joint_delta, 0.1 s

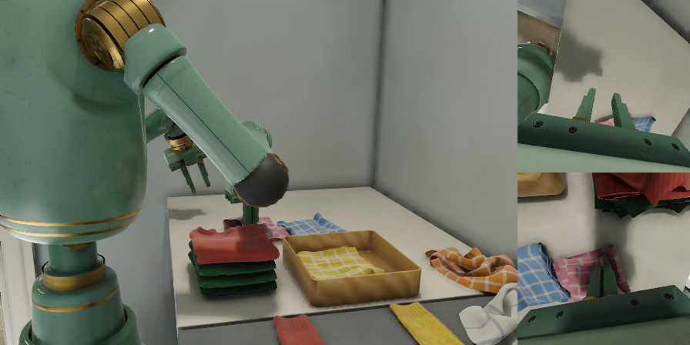R joints 37 31 -60 109 82 -118 26, 369 -130 835, 1 2 -100, -97 25 0, 3. L joints 14 13 -43 126 54 -137 -11, 360 92 892, 35 -2 -94, 89 -30 34, 30. Torso joints 381. Base. Camera -233 -977 1222, 58 78 -24, 81 -59 1

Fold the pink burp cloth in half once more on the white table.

R502495501490497504497497 B500500500
